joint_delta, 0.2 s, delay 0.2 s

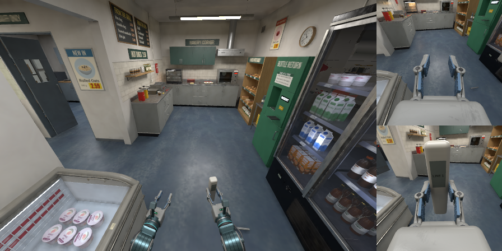R joints 6 6 -18 138 -10 -52 13, 502 -129 242, 99 17 0, 17 -99 0, 39. L joints 4 8 -17 138 -2 -55 7, 494 122 212, 97 -24 -10, -25 -97 -6, 44. Torso joints 411. Base. Head 0 28. Camera 84 -1 862, 88 0 -48, 0 -100 0

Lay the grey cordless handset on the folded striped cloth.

R500500500501500501500490 L500500500501500500500500 B608503506
